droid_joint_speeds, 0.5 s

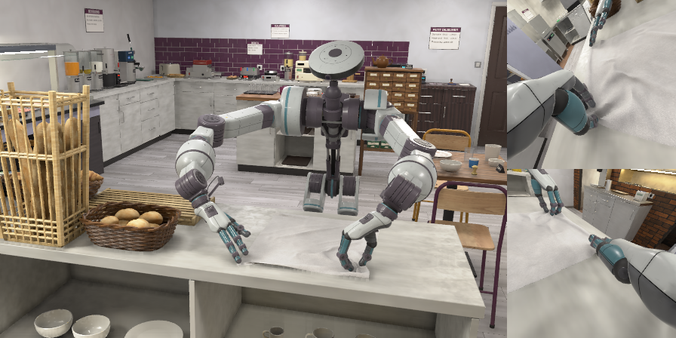R joints -67 144 78 51 136 -51 -32, 940 -239 909, -20 32 -93, 82 57 2, 35, tips 73 128 92, 38 177 119, 6 189 126. L joints 107 21 -72 36 103 -67 -56, 996 172 934, 0 0 -100, -45 89 0, 21, tips 22 -41 151, 30 -81 153, 6 -85 153. Torso joints 438. Camera 2397 190 1599, -94 -23 -27, -24 97 1

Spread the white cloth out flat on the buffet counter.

[0.00, 0.00, 0.00, 0.00, 0.00, 0.00, 0.00, 0.72, 0.000, 0.000, 0.000, 0.000, 0.000, 0.000, 0.000, 0.000, 0.000, 0.00, -0.01, 0.00, -0.01, 0.00, 0.00, -0.01, 0.76, -0.001, 0.013, 0.004, 0.000, -0.006, 0.002, 0.000, 0.000, 0.003, 0.000]
